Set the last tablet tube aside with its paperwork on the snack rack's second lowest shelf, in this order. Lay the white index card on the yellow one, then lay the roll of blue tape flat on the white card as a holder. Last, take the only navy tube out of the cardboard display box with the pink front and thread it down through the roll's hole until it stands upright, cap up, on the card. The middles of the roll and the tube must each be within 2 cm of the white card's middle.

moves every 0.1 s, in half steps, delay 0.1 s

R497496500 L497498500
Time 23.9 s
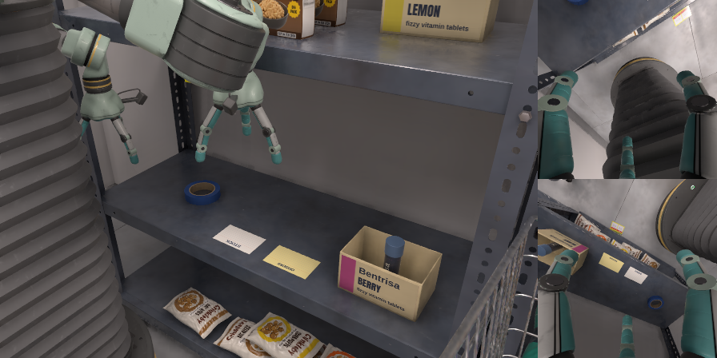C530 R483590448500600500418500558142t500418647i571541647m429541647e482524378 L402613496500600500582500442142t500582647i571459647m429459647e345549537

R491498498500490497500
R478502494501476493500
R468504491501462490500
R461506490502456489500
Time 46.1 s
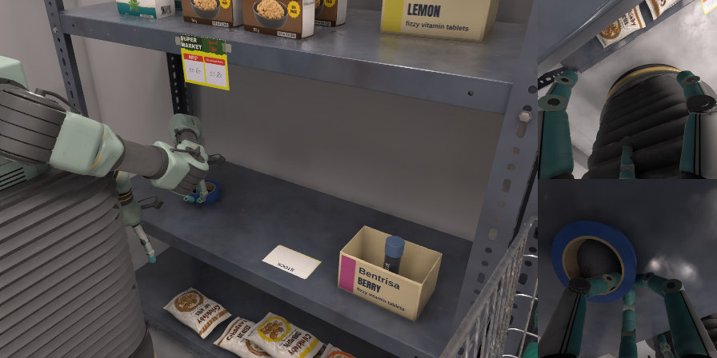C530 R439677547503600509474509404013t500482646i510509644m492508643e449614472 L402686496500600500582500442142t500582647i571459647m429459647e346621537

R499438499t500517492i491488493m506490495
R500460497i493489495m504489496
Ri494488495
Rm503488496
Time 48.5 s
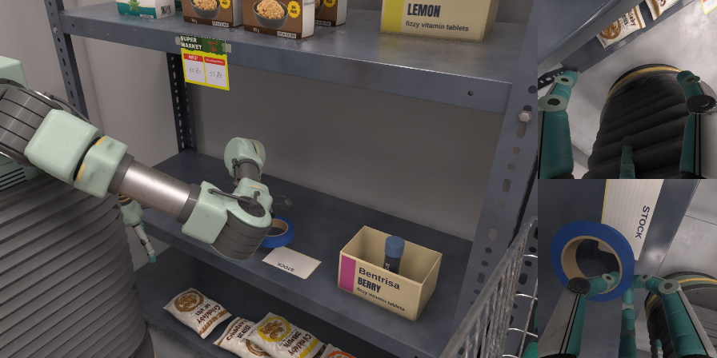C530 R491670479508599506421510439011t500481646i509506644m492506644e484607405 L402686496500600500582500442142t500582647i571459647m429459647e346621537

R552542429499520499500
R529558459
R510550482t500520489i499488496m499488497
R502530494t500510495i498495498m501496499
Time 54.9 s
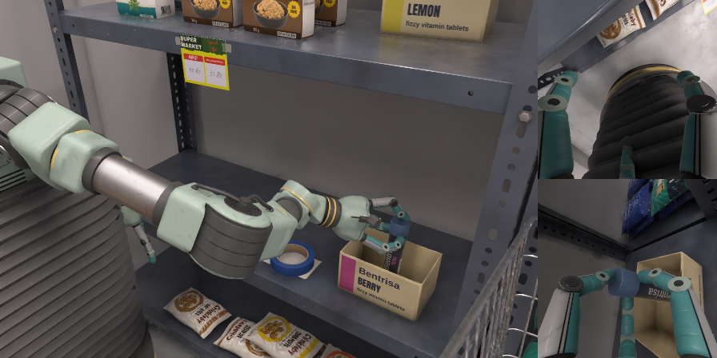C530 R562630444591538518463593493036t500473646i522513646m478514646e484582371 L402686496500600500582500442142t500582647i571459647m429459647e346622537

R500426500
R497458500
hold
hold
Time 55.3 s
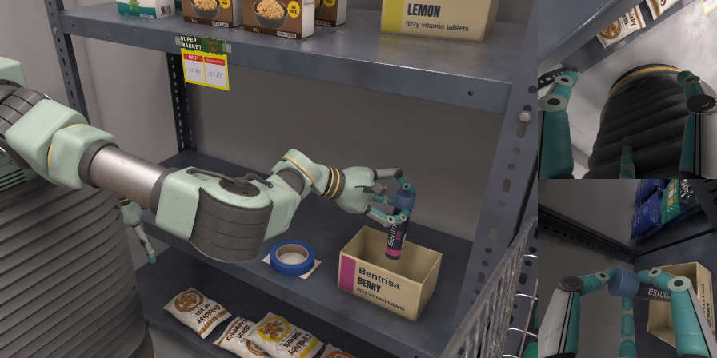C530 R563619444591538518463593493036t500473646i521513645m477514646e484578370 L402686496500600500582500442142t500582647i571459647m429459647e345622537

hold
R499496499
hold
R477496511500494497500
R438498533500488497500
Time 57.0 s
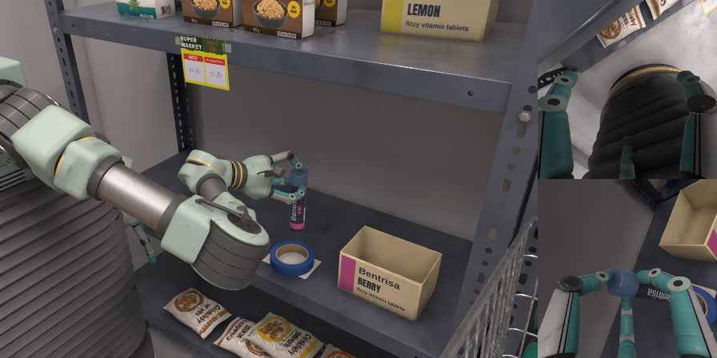C530 R510628475581535548472594479036t500472646i521512645m477512646e481600380 L402686496500600500582500442142t500582647i571459647m429459647e346622537

R488602505
R494582500500498500500
R496560499
R497548500
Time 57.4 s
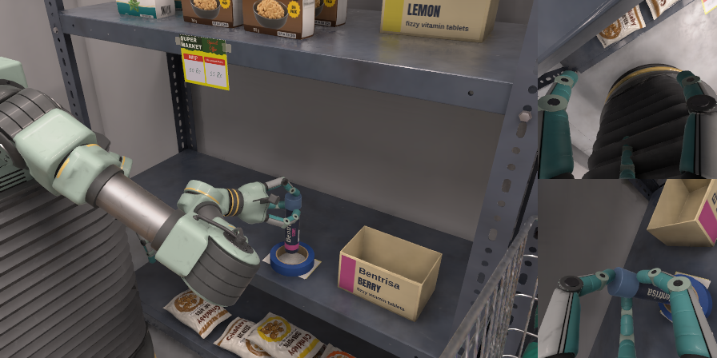C530 R509643476580534548472594479036t500472646i521512645m477512646e478607381 L402686496500600500582500442142t500582647i571459647m429459647e346622537

R497542500
R499532499
R499520499t500509497i493494497m510493496
Rt500499500i499500500m501500500
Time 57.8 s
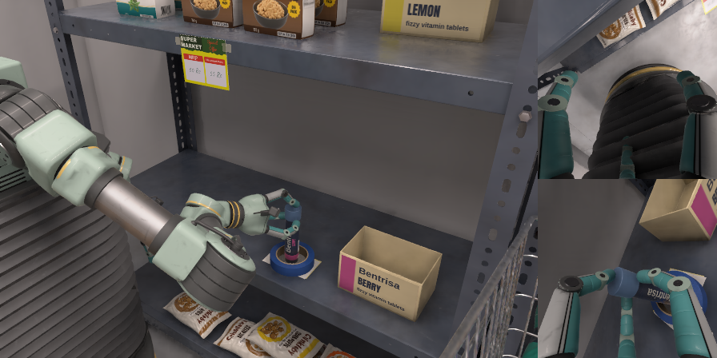C530 R509649476580535549472594479036t500472646i521512645m477513646e476610381 L402686496500600500582500442142t500582647i571459647m429459647e346622537

R497500497t500498500i501501500m499501500
Rt500498500i502501500m497501500
Rt500497500i503502500m497502500
Rt500493500i508505500m493504500
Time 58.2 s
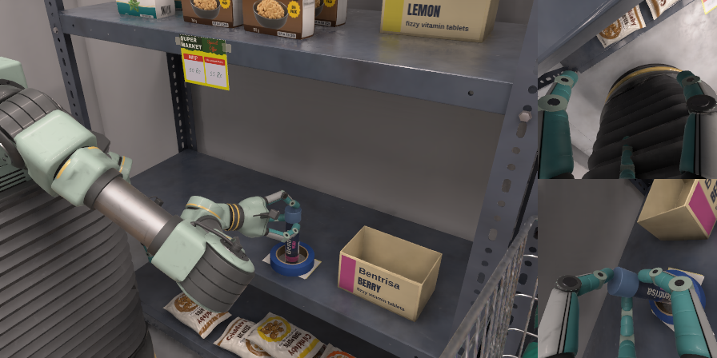C530 R508650475580535549472594479042t500469646i523513646m474514646e476610381 L402686496500600500582500442142t500582647i571459647m429459647e346622537

Rt500485500i515509501m486508500
Rt500485500i516509501m486509500
hold
Ri507504500
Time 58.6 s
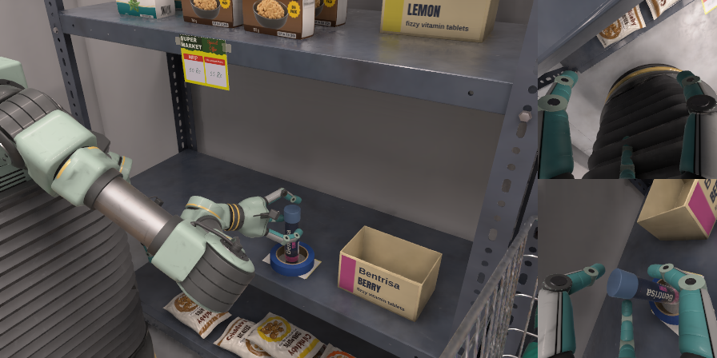C530 R508650475580535549472594479076t500453647i539522647m460523647e476610381 L402686496500600500582500442142t500582647i571459647m429459647e346622537

Rt500498500i503502500
R481492488e500496497
R454486473
R427480456t500497500i503502500m497502500
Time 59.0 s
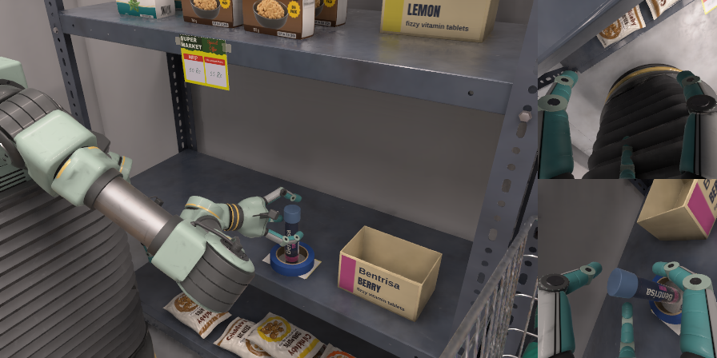C530 R506649474580535549472594479080t500451647i542524647m459524646e476610380 L402686496500600500582500442142t500582647i571459647m429459647e346621537

R410474447t500499500i501500500m499501500
R402474442t500492500i508504500m492504500
R396480440t500490500i509505500m491505500
R412486449
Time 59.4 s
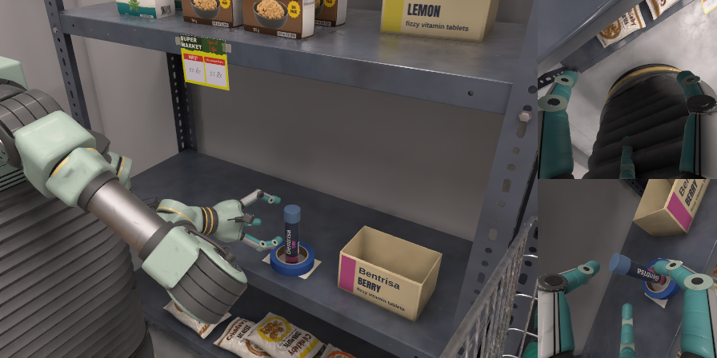C530 R491646465580535549472594479095t500444647i548527647m452527647e472611374 L402686496500600500582500442142t500582647i571459647m429459647e346622537

R444492466t500496500
hold
hold
hold
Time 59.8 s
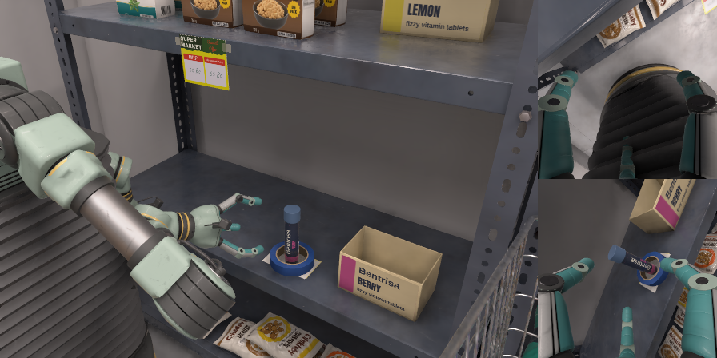C530 R484645460580535549472594479103t500440647i552530647m448530647e469612371 L402686496500600500582500442142t500582647i571459647m429459647e346622537

hold
hold
hold
hold
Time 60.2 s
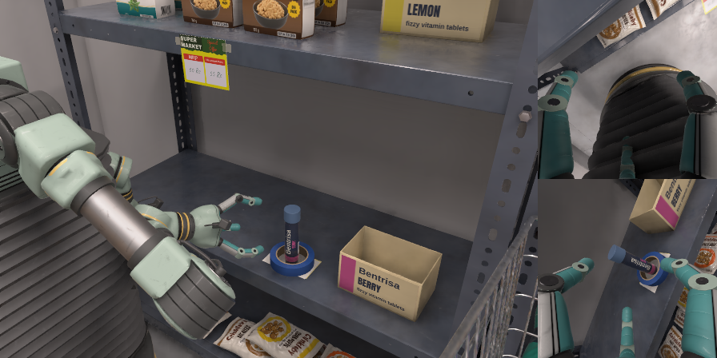C530 R484645460580535549472594479103t500440647i552530647m448530647e469613371 L402686496500600500582500442142t500582647i571459647m429459647e346622537

hold
hold
hold
hold
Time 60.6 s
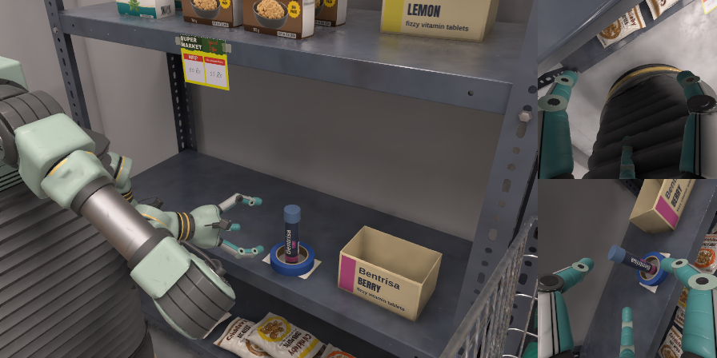C530 R484645460580535549472594479103t500440647i552530647m448530647e469613371 L402686496500600500582500442142t500582647i571459647m429459647e346621537

done
